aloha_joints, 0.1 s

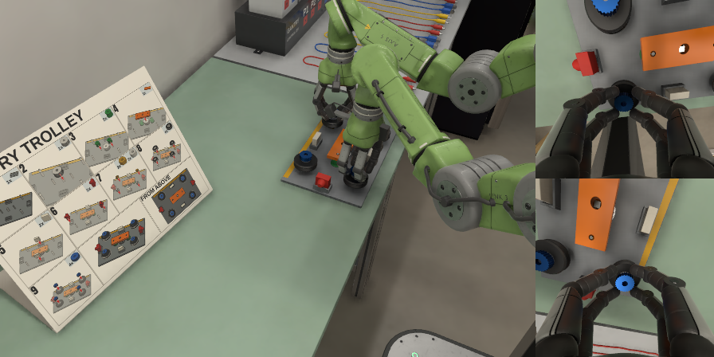R joints 11 9 23 73 131 133 103, 524 -285 55, 0 0 -100, 96 29 0, 17, tips 19 -17 146, 18 15 146, -18 15 146, -18 -15 146. L joints -44 2 37 64 134 129 -102, 402 -111 55, 0 0 -100, -17 -99 0, 16, tips 19 17 146, 18 -15 146, -18 -15 146, -18 15 146. Torso joints 815. Base. Camera 235 685 785, 31 -65 -69, -90 -44 0
[-0.763, 0.033, 0.645, 1.118, 2.333, 2.255, -1.789, 0.13, 0.019, 0.017, 0.146, 0.018, -0.015, 0.146, -0.018, -0.015, 0.146, -0.018, 0.015, 0.146, 0.191, 0.151, 0.408, 1.282, 2.285, 2.319, 1.798, 0.13, 0.019, -0.017, 0.146, 0.018, 0.015, 0.146, -0.018, 0.015, 0.146, -0.018, -0.015, 0.146, 0.815, 0.000, 0.000, 0.000]

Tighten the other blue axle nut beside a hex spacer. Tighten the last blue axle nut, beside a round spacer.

[-0.762, 0.060, 0.581, 1.171, 2.316, 2.282, -1.284, 0.18, 0.019, 0.018, 0.147, 0.018, -0.019, 0.147, -0.018, -0.019, 0.147, -0.018, 0.018, 0.147, 0.191, 0.127, 0.463, 1.237, 2.304, 2.296, 1.281, 0.18, 0.019, -0.018, 0.146, 0.018, 0.018, 0.146, -0.018, 0.019, 0.146, -0.018, -0.018, 0.146, 0.815, 0.000, 0.000, 0.000]
